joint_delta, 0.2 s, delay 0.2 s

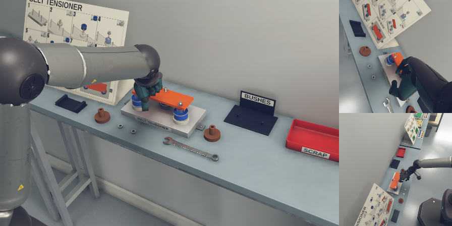R joints 36 21 32 100 22 37 -59, 555 4 981, 0 -2 -100, 80 59 -2, 11, tips 17 29 106, 18 65 108, 7 44 74, -10 40 66, -22 39 59. Torso joints 606. Base. Camera -100 -523 1641, 64 43 -64, 52 -85 -6

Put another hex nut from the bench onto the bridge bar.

R545635623377432769179499t500500500i500500500m500500500l501500500 B500500500
